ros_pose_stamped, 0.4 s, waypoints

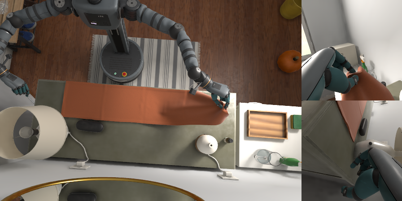R 537 -413 83, 62 -13 -77, 19 98 -1, 31, tips 15 15 125, 15 78 125, 6 44 74, -10 40 66, -22 39 59. L 553 672 247, 61 41 -68, -7 -82 -56, 0, tips 17 -39 123, 16 -57 125, 7 -45 63, -10 -43 56, -22 -42 51. Camera 697 312 1259, -14 1 -99, -7 100 2
right_pose: {position: {x: 0.5374, y: -0.4135, z: 0.0827}, orientation: {x: 0.090, y: 0.937, z: -0.036, w: 0.335}}
right_gripper: {position: 0.0312}
right_thumb: {thumb_x: 0.0151, thumb_y: 0.0147, thumb_z: 0.1245}
right_index: {index_x: 0.0154, index_y: 0.0781, index_z: 0.1254}
right_middle: {middle_x: 0.0063, middle_y: 0.0437, middle_z: 0.0740}
right_ring: {ring_x: -0.0098, ring_y: 0.0401, ring_z: 0.0658}
right_little: {little_x: -0.0218, little_y: 0.0394, little_z: 0.0591}
left_pose: {position: {x: 0.5533, y: 0.6719, z: 0.2468}, orientation: {x: -0.908, y: 0.125, z: -0.296, w: 0.269}}
left_gripper: {position: 0.0000}
left_thumb: {thumb_x: 0.0169, thumb_y: -0.0389, thumb_z: 0.1226}
left_index: {index_x: 0.0160, index_y: -0.0569, index_z: 0.1246}
left_middle: {middle_x: 0.0067, middle_y: -0.0449, middle_z: 0.0625}
left_ring: {ring_x: -0.0102, ring_y: -0.0431, ring_z: 0.0561}
left_little: {little_x: -0.0220, little_y: -0.0418, little_z: 0.0510}

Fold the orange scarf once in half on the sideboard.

right_pose: {position: {x: 0.5284, y: -0.3342, z: 0.0898}, orientation: {x: 0.054, y: 0.950, z: -0.017, w: 0.306}}
right_gripper: {position: 0.0315}
right_thumb: {thumb_x: 0.0153, thumb_y: 0.0145, thumb_z: 0.1245}
right_index: {index_x: 0.0154, index_y: 0.0783, index_z: 0.1254}
right_middle: {middle_x: 0.0062, middle_y: 0.0439, middle_z: 0.0732}
right_ring: {ring_x: -0.0099, ring_y: 0.0402, ring_z: 0.0657}
right_little: {little_x: -0.0214, little_y: 0.0396, little_z: 0.0587}
left_pose: {position: {x: 0.5534, y: 0.6865, z: 0.3229}, orientation: {x: -0.878, y: 0.146, z: -0.289, w: 0.353}}
left_gripper: {position: 0.0004}
left_thumb: {thumb_x: 0.0165, thumb_y: -0.0470, thumb_z: 0.1198}
left_index: {index_x: 0.0174, index_y: -0.0472, index_z: 0.1211}
left_middle: {middle_x: 0.0067, middle_y: -0.0444, middle_z: 0.0630}
left_ring: {ring_x: -0.0107, ring_y: -0.0426, ring_z: 0.0557}
left_little: {little_x: -0.0216, little_y: -0.0417, little_z: 0.0512}
